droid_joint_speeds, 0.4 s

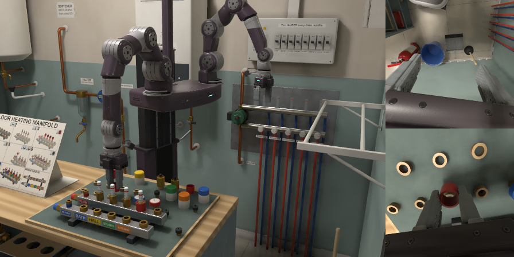R joints 76 39 53 83 -2 4 2, 134 -496 924, 0 0 -100, 97 24 0, 31. L joints 15 1 33 120 0 26 -15, 323 256 1154, 0 0 -100, 0 100 0, 94. Torso joints 910. Base. Camera 1166 -1248 1505, -62 73 -28, 76 65 0

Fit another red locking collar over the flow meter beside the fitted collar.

[-0.37, -0.21, -0.32, 0.00, 0.09, 0.54, -0.52, 0.78, 0.00, 0.00, 0.00, 0.00, 0.00, 0.00, 0.01, 0.00, 0.000, 0.000, 0.000, 0.000]
